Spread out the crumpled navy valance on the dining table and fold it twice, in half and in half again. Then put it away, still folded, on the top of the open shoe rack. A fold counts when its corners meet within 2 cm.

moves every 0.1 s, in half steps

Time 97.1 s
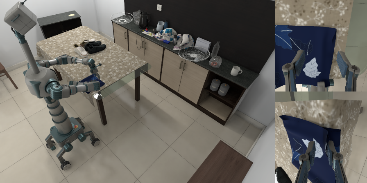C545 R356860617546577545446564446024e399793560 L384839648516599507570494429072e297790661

hold
hold
L494494501496496495500
L484492504486488487500
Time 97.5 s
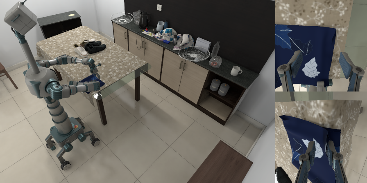C545 R357860617546577545446564446024e399793560 L383839648518598505571490431076e296790662

L479490507479484481500
L475488506478482479500
R494496496 L475488506479482481500
R488496488 L476490506476480484500
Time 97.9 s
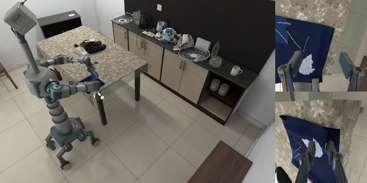C545 R356860616546577545446564446024e399793560 L378837650532594493577469444076e284795667

R483498481 L478490505474480485500
R481500480e494498511 L478490505476480484500
R480500478e492490517 L476492506476480484500
R480498478e492490517 L476492506476480484500
